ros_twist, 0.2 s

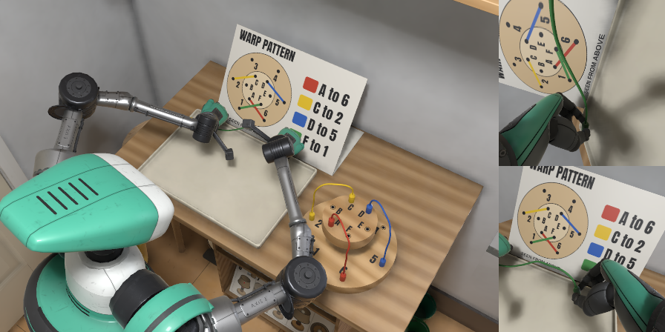R 643 67 80, -6 35 -93, 99 17 0, 1, tips 19 36 124, 16 58 125, 6 45 63, -11 43 56, -22 42 51. L 595 310 41, -6 63 -77, -99 -10 0, 3, tips 15 -35 123, 16 -59 125, 7 -45 62, -10 -43 56, -22 -42 51. Base. Camera -52 -639 1356, 38 45 -80, 72 -69 -5

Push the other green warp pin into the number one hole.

right_twist: {linear: {x: -0.004, y: -0.006, z: 0.045}, angular: {x: 0.16, y: 0.01, z: -0.04}}
right_gripper: {position: 0.000}
right_thumb: {thumb_x: -0.008, thumb_y: -0.050, thumb_z: 0.024}
right_index: {index_x: -0.013, index_y: 0.046, index_z: 0.023}
right_middle: {middle_x: 0.000, middle_y: 0.000, middle_z: 0.000}
right_ring: {ring_x: 0.001, ring_y: -0.001, ring_z: -0.005}
right_little: {little_x: 0.000, little_y: 0.000, little_z: 0.000}
left_twist: {linear: {x: -0.005, y: -0.025, z: 0.070}, angular: {x: -0.32, y: 0.00, z: 0.00}}
left_gripper: {position: 0.000}
left_thumb: {thumb_x: 0.000, thumb_y: 0.000, thumb_z: 0.000}
left_index: {index_x: 0.000, index_y: 0.000, index_z: 0.000}
left_middle: {middle_x: 0.000, middle_y: 0.000, middle_z: 0.000}
left_ring: {ring_x: 0.000, ring_y: 0.000, ring_z: 0.000}
left_little: {little_x: 0.000, little_y: 0.000, little_z: 0.000}
cmd_vel: {linear: {x: 0.000, y: 0.000}, angular: {z: 0.00}}
